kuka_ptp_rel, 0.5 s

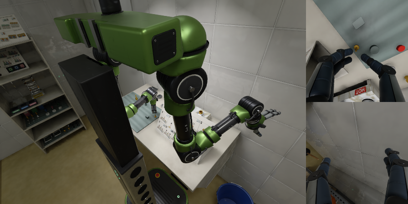R joints 23 -1 120 -6 -99 -5, 539 -436 294, 78 -37 -50, 51 -9 86, 126, tips 0 -75 146, 12 74 147, -12 74 147. L joints 9 -20 110 -25 -62 -134, 368 305 83, -4 -4 -100, 66 75 -5, 19, tips 0 18 145, 12 -18 146, -12 -19 146. Torso joints 770. Base. Camera -224 -472 939, 48 63 -61, 73 -67 -12

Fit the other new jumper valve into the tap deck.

L: PTP_REL {A1 -1.80, A2 0.35, A3 -4.14, A4 -1.74, A5 3.22, A6 3.48}
L: GRIP(17.3)
L: SET_thumb({thumb_x 0.0, thumb_y 0.3, thumb_z 0.9})
L: SET_index({index_x 0.0, index_y -0.1, index_z 1.1})
L: SET_middle({middle_x 0.0, middle_y 1.2, middle_z 0.6})
